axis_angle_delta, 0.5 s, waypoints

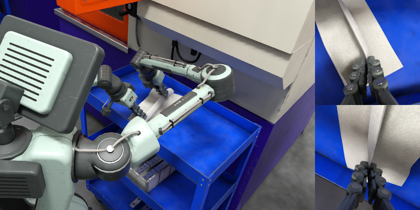R 624 -388 770, 35 -46 -82, 53 82 -24, 2. L 469 -294 769, 25 -53 -81, -69 -69 24, 2. Camera -370 -254 1450, 80 -9 -60, -4 -99 10

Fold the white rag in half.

right position: -0.3 -0.6 -0.1; rotation: -0.89 0.45 -0.01 2.7; gripper: 0.0
left position: -0.3 -0.4 0.1; rotation: -0.55 0.83 0.02 2.0; gripper: 0.0
